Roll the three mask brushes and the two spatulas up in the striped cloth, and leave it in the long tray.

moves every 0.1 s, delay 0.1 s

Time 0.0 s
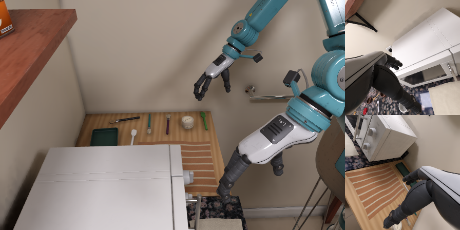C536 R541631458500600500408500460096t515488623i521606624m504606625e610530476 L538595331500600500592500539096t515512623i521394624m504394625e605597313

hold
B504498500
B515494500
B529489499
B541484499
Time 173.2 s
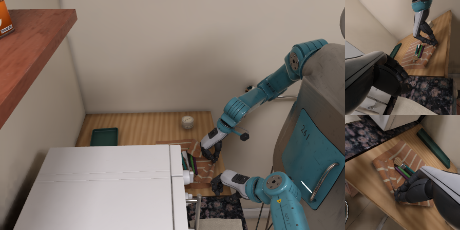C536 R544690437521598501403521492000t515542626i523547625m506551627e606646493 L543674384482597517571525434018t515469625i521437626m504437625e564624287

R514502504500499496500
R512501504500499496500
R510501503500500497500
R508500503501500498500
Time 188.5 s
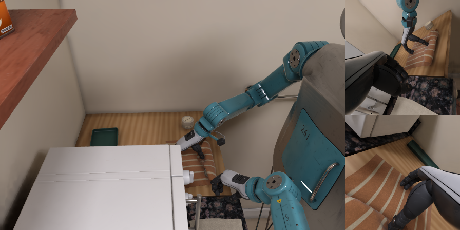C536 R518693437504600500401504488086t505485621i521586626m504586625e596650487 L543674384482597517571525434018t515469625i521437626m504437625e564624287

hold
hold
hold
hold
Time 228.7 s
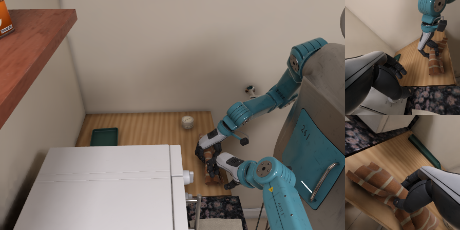C536 R539693437505600500400505496014t515531623i521558624m504560625e616651486 L539657384484597520558526422035t515479624i521428625m504429625e561613283

Rt500504500
R500501500t500503500
Rt500502500i499500500
Rt500501500
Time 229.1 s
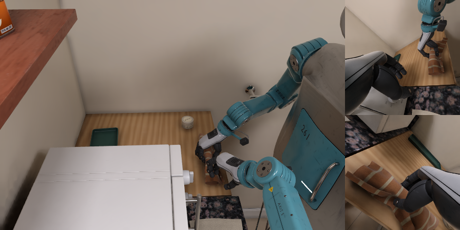C536 R539692437505600500400505496013t515531624i521558624m504560625e616651486 L539657384484597520558526422035t515479624i521428625m504429625e561613283

hold
Rt501500500
Ri501501501
hold
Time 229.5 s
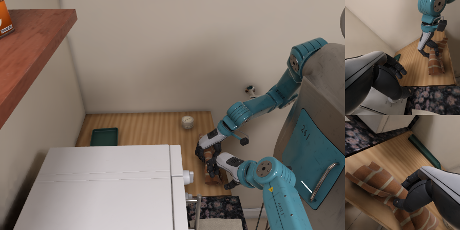C536 R539692437505600500400505496014t515530624i520558624m504560625e616651486 L539657384484597520558526422035t515479624i521428625m504429625e561613283

hold
Rt500501500m500499500
hold
hold
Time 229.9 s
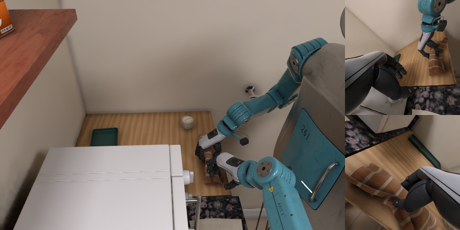C536 R539693437505600500400505496016t515529624i521560625m504560625e616651486 L539657384484597520558526422035t515479624i521428625m504429625e561613283

Rt500501500
hold
hold
R500500500
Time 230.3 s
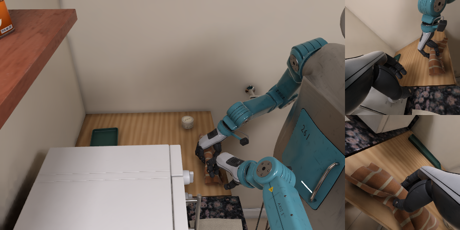C536 R539693437506600500400506496016t515529624i521560625m504560625e616651486 L539657384484597520558526422035t515479624i521428625m504429625e561613283

hold
hold
hold
hold
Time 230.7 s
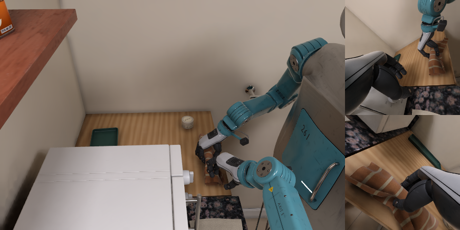C536 R539692437506600500400506496016t515529624i521560625m504560625e616651486 L539657384484597520558526422035t515479624i521428625m504429625e561613283

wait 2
Rt500505499i499497499m500498500
Rt501509498i499494498m500497499
Rt501511497i499493498m500496499
hold
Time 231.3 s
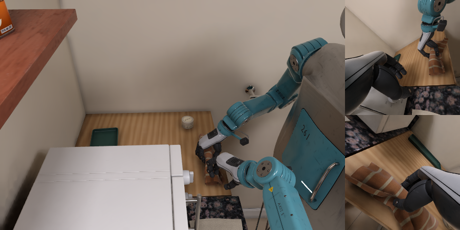C536 R539692437505600500400505496013t515530624i521558625m504559625e616651486 L539657384484597520558526422035t515479624i521428625m504429625e561613283

hold
Rt501509498
hold
Ri500495499
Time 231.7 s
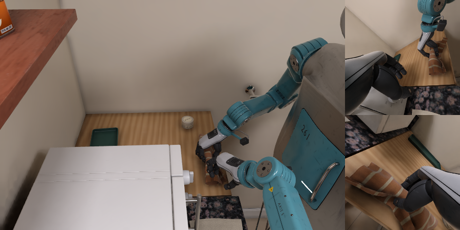C536 R539692437505600500400505496011t515531624i520556625m504558625e616651486 L539657384484597520558526422035t515479624i521428625m504429625e561613283

Rt501510498m501496499
hold
Ri500494498
Rt501511497m500495498
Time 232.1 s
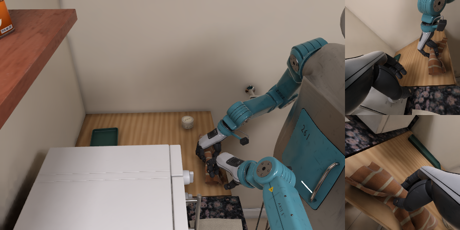C536 R539692437505600500400505496011t515531624i521556625m504558625e616651486 L539657384484597520558526422035t515479624i521428625m504429625e561613283

hold
hold
R500500500
R500499501
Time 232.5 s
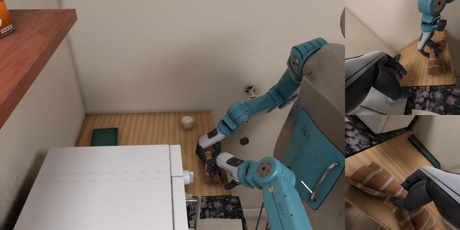C536 R539692437505600500400505496011t515531624i521556625m504558625e616651486 L539657384484597520558526422035t515479624i521428625m504429625e561613283

R500497501
R500495500
R499492499
R498490499
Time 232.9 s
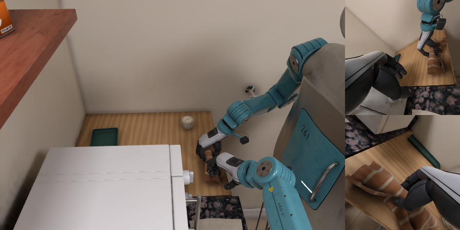C536 R539691438506600500400506496010t516532624i521556625m504557625e615651486 L539657384484597520558526422035t515479624i521428625m504429625e561613283

R498490499
R497490500500500501500
R496490500
R496491500500500501500
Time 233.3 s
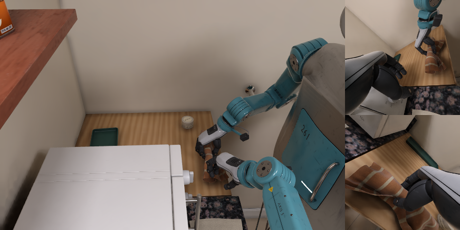C536 R538687437505600500400505496010t516532624i521556625m504557625e614651486 L539657384484597520558526422035t515479624i521428625m504429625e561613283

R496492500500500501500
R496492500500500502500
R497493500
R498494500
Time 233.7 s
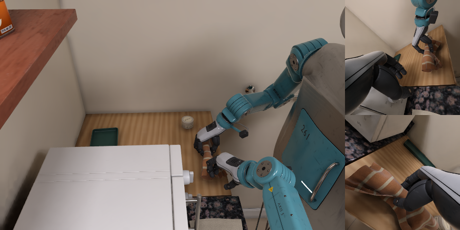C536 R536683437503600500400503496010t516532624i521556625m504557625e612651486 L539657384484597520558526422035t515479624i521428625m504429625e561613283

hold
hold
hold
hold
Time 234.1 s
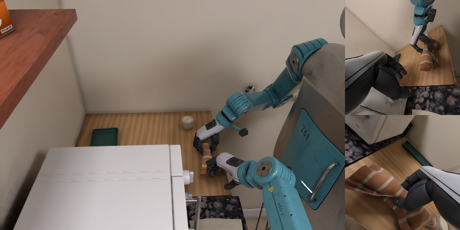C536 R535682437503600500400503496010t516532624i521556625m504557625e611651486 L539657384484597520558526422035t515479624i521428625m504429625e561613283

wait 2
R498501500
R496502500500501501500
R494504500
R493505499500500501500
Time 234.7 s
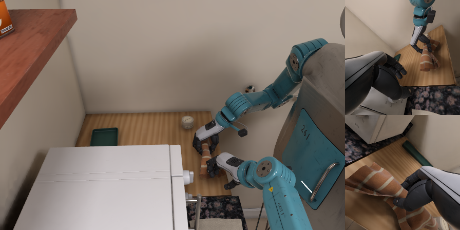C536 R535682437502600500400502497010t516532624i521556625m504557625e611651486 L539657384484597520558526422035t515479624i521428625m504429625e561613283

R492506500500500501500
R491508500500500502500
R491509500
R491509499
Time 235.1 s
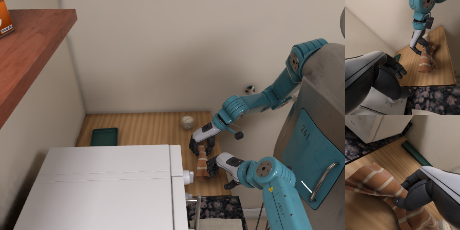C536 R531685437500600500400500497010t516532624i521556625m504557625e610652485 L539657384484597520558526422035t515479624i521428625m504429625e561613283

R491508499
R490507499
R490507500
R491508500
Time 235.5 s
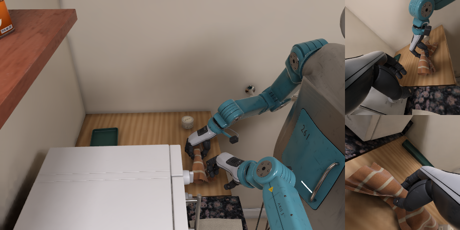C536 R527689437500600500400500497010t516532624i521556625m504557625e608653483 L539657384484597520558526422035t515479624i521428625m504429625e561613283

R491506499
R491504499
R493502499
R496502499
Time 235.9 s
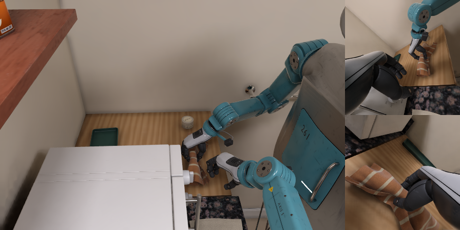C536 R523691437500600500400500497010t516532624i521556625m504557625e605654482 L539657384484597520558526422035t515479624i521428625m504429625e561613283

hold
hold
hold
hold
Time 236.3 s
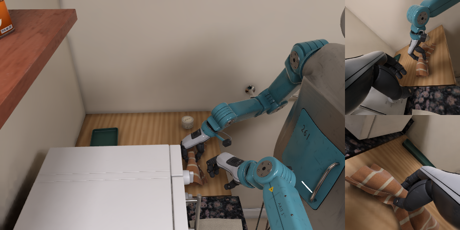C536 R522691436500600500400500497009t515532624i521556625m504557625e604655481 L539657384484597520558526422035t515479624i521428625m504429625e561613283

hold
R500501501
R500500501t500506498i500499499m500501499
R500499502t500493500i500512501m500512501
Rt500481501i500525501m500521501
R500498501t500478501i500525501
R500498500m500516499
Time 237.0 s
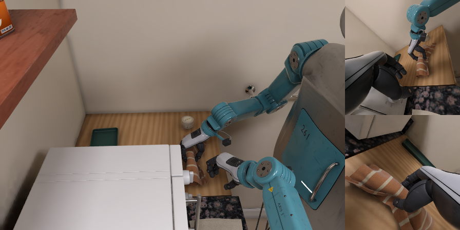C536 R522691437500600500400500497027t515526624i521567626m504568626e604654482 L539657384484597520558526422035t515479624i521428625m504429625e561613283

R500498500
R499498500
hold
hold
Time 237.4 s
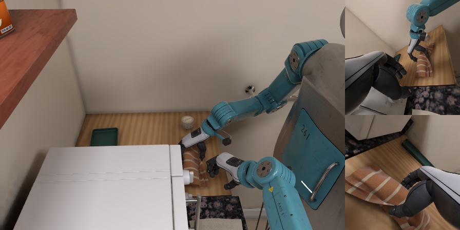C536 R522690437500600500400500497058t515510625i521583626m504583625e604654482 L539657384484597520558526422035t515479624i521428625m504429625e561613283

hold
hold
hold
hold
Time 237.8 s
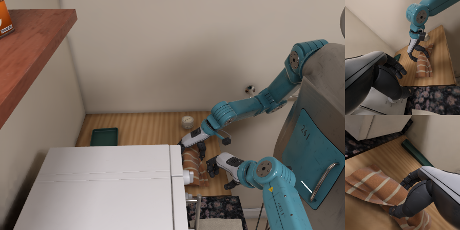C536 R522690437500600500400500497058t515510625i521583626m504584625e604654482 L539657384484597520558526422035t515479624i521428625m504429625e561613283

hold
R500498499t500496500i500504500m500504501
R501496499
R501493499m500503500
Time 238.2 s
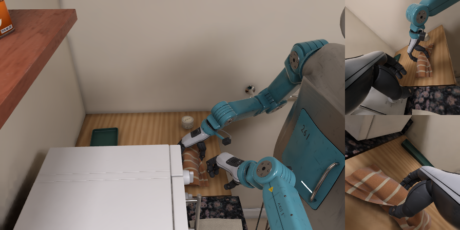C536 R522690437500600500400500497060t515509625i521584626m504585625e604654482 L539657384484597520558526422035t515479624i521428625m504429625e561613283

R500491500
R499490500
R499490500
R500492500
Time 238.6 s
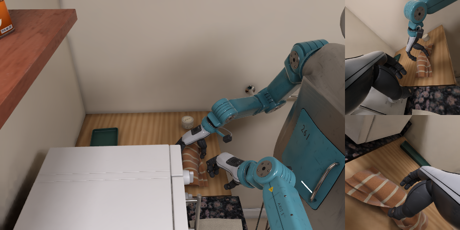C536 R522687437500600500400500497066t515506625i521587626m504587625e603654482 L539657384484597520558526422035t515479624i521428625m504429625e561613283

R500495501
hold
hold
hold
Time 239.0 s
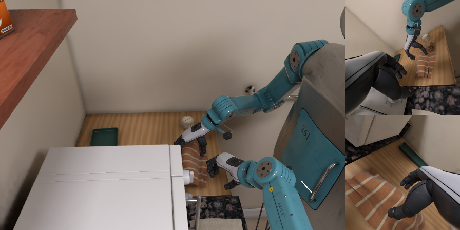C536 R522684437500600500400500497066t515506625i521587626m504587625e602654482 L539657384484597520558526422035t515479624i521428625m504429625e561613283

hold
R498502500500501499500t500502500i500499500m500498500
R497505500t500503500i500500499m500499500
R496508500500502498500t500507500i500497500m500498500
R495510500500503498500t500499500i500501500m500499500
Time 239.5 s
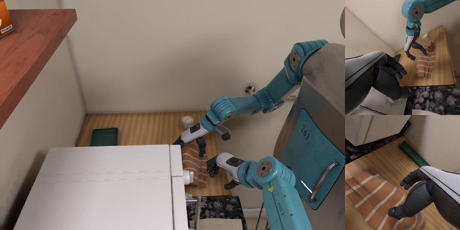C536 R521686437501600500400501498063t515508625i521586625m504586625e601654482 L539657384484597520558526422035t515479624i521428625m504429625e561613283

R496511500t500499500i500499500
R498511500
R500511500500501500500
R500510500
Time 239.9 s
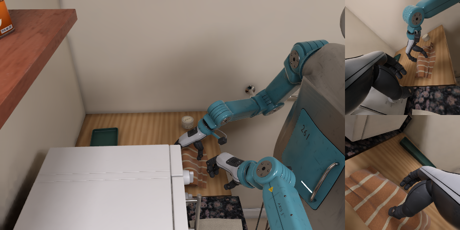C536 R520690437503600500400503500062t515509625i521585625m504586625e601655480 L539657384484597520558526422035t515479624i521428625m504429625e561613283

R500508500i500501500
R499506500
R499504500
R500503500499501499500
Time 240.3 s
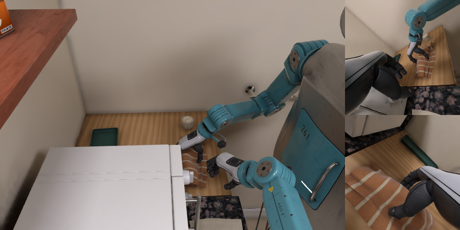C536 R520693437503600500400503501062t515509625i521585625m504586625e602656479 L539657384484597520558526422035t515479624i521428625m504429625e561613283

hold
R500501500500500500500
hold
hold
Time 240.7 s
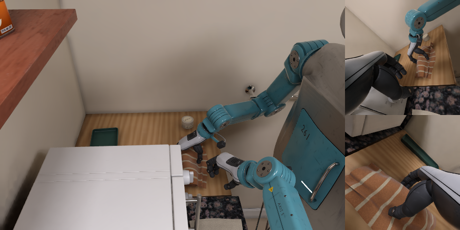C536 R520694437503600499400503502062t515509625i521586625m504585625e602656479 L539657384484597520558526422035t515479624i521428625m504429625e561613283

Rt500501500i500497500m500497500
Rt500507500i500492500m500492500
Rt500511500i500488500m500488500
Rt500511500i500488500m500488500
Rt500510500i500488500m500488500
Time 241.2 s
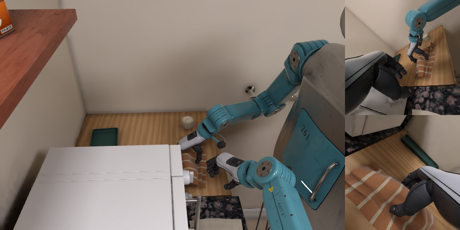C536 R520694437503600499400503502046t515516625i521577625m504576625e602656479 L539657384484597520558526422035t515479624i521428625m504429625e561613283

Rt500510500i500489500m500490500
Rt500510500i500494500m500495500
Rt500505500i500496500m500497500
Rt500502499i500497499
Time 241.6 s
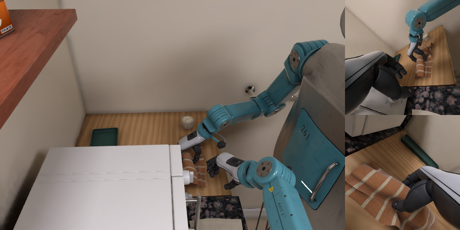C536 R520694437503600499400503502025t515526625i521567626m504566625e602656479 L539657384484597520558526422035t515479624i521428625m504429625e561613283

Rt500505498i500494499m500497499
Rt501510497i500492498m500496499
R500500500i500492499m500496499
hold
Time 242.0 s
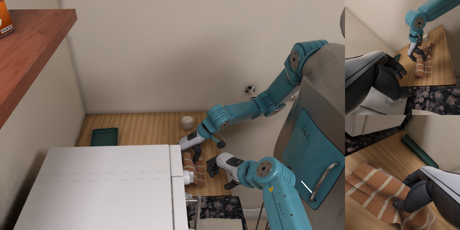C536 R520694437503600499400503502020t515529624i521563625m504564625e602656479 L539657384484597520558526422035t515479624i521428625m504429625e561613283

Rt500504500i500498500m500499500
Rt500504500i499498499m500498500
hold
Rt500504499
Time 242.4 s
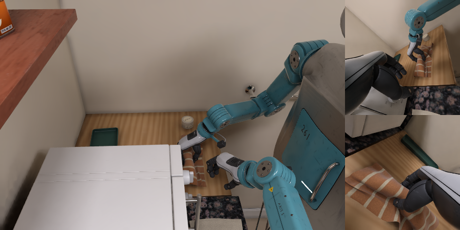C536 R520693437503600499400503502016t515530624i521561625m504562625e602656479 L539657384484597520558526422035t515479624i521428625m504429625e561613283

Rt500502500i500498500
Ri500499500
Rt500501500m500499500
hold
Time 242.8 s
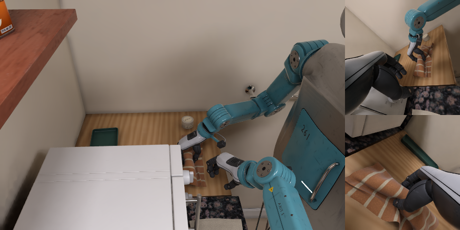C536 R520693437503600499400503502018t515529624i521561625m504562625e602656479 L539657384484597520558526422035t515479624i521428625m504429625e561613283

hold
hold
Rt500502500
hold
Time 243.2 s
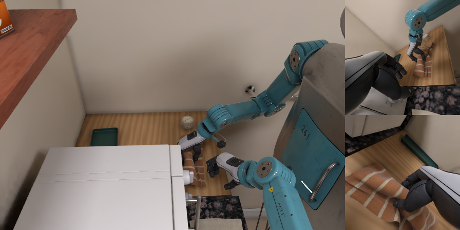C536 R520693437503600499400503502018t515529624i521561625m504562625e602656479 L539657384484597520558526422035t515479624i521428625m504429625e561613283

hold
hold
hold
hold
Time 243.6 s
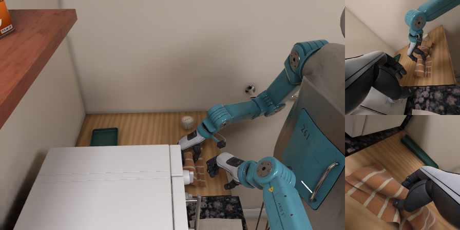C536 R520693437503600499400503502019t515528625i521561625m504562625e602656479 L539657384484597520558526422035t515479624i521428625m504429625e561613283

hold
hold
hold
hold
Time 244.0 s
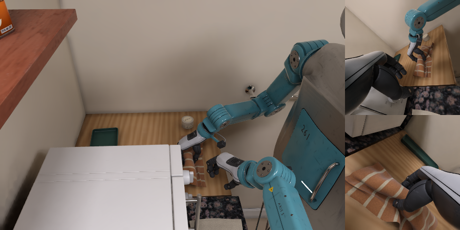C536 R520693437503600499400503502019t515528625i521561625m504562625e602656479 L539657384484597520558526422035t515479624i521428625m504429625e561613283

hold
hold
hold
hold
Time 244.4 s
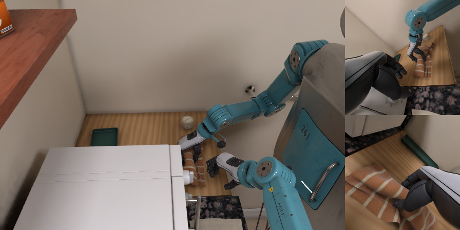C536 R520693437503600499400503502019t515528625i521561625m504562625e602656479 L539657384484597520558526422035t515479624i521428625m504429625e561613283

hold
hold
hold
hold
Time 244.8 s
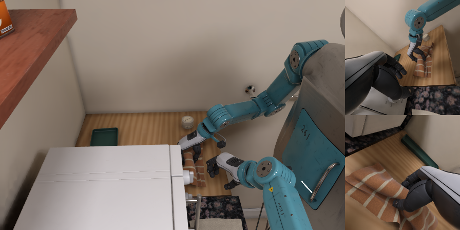C536 R520693437503600499400503502019t515528625i521561625m504562625e602656479 L539657384484597520558526422035t515479624i521428625m504429625e561613283

hold
hold
hold
Rt501506499i500497500m500498500
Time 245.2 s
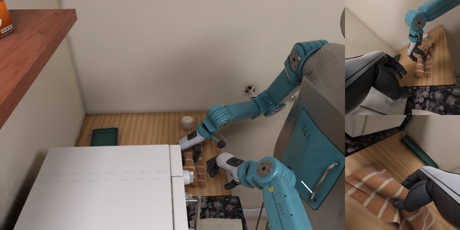C536 R520693437503600499400503502019t515528625i521561625m504562625e602656479 L539657384484597520558526422035t515479624i521428625m504429625e561613283

Rt501509498i500495499m500497499
hold
R500502501m500497499
hold
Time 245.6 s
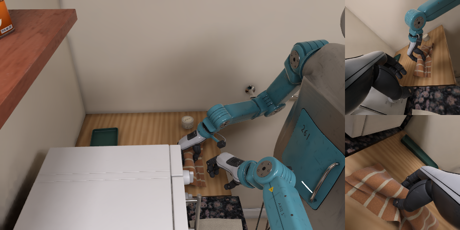C536 R520693437503600499400503502016t515530624i521560625m504561625e602656479 L539657384484597520558526422035t515479624i521428625m504429625e561613283

hold
hold
hold
hold
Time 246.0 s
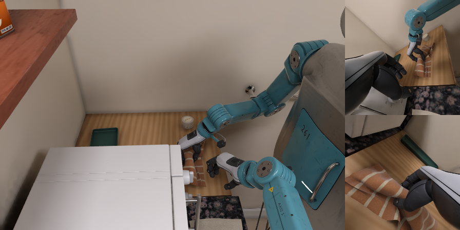C536 R519693437503600499400503502014t515531624i521559625m504561625e602656479 L539657384484597520558526422035t515479624i521428625m504429625e561613283

R500502501
R500500501
R500497500
R499494500
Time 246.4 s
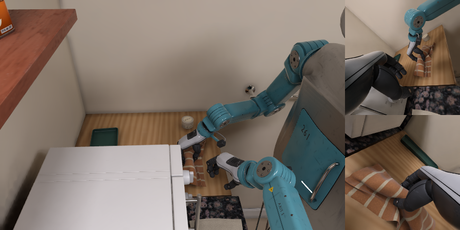C536 R520693437503600499400503502014t515531624i521559625m504561625e601656479 L539657384484597520558526422035t515479624i521428625m504429625e561613283

R498490499t500506498i500497499
R498487499t500506498i500497499m500498499
R497485499i500496499
R494484499500500502500t501505499m501498499
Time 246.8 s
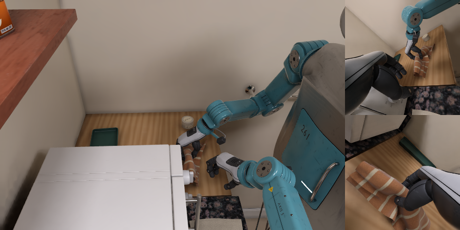C536 R519688437503600499400503502007t515536623i521557624m504559625e600656479 L539657384484597520558526422035t515479624i521428625m504429625e561613283

R492485500500500504500
R491486501501499505500
R490487501501499505500t501505499i500496499m500497500
R488488501500499505500
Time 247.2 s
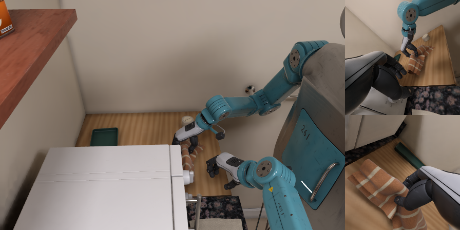C536 R515682437497600500400497501006t516536623i521557624m505559624e597655479 L539657384484597520558526422035t515479624i521428625m504429625e561613283

R487489502500499505500t500502500i500497500m500498500
R486489503500499505500t500503499
R485490502500499505500t500504499i500497499m500498499e492496503
R485491502500499505500t500505498i500496498m500497499e492497503
